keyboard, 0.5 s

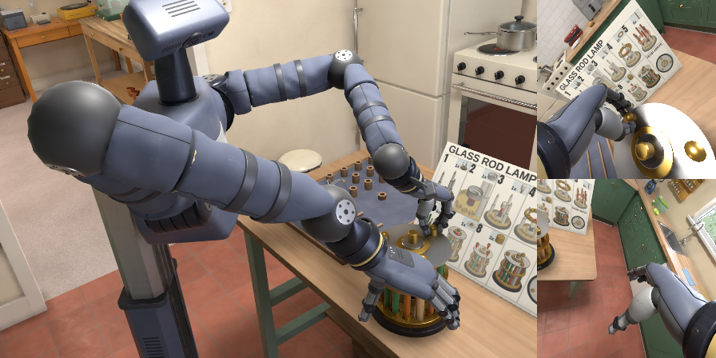R 142 552 541, 0 100 0, 100 0 -3, 96, tips 15 -12 123, 21 106 124, 4 106 125, -13 107 122, -28 104 102. L 299 689 926, 0 100 0, -92 0 -39, 13, tips 15 -30 124, 24 -59 125, 6 -59 124, -10 -42 57, -21 -41 52. Base. Camera 892, -5 49 87, 99 11 0

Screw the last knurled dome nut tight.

L> d1 r1 w1 e7 x13
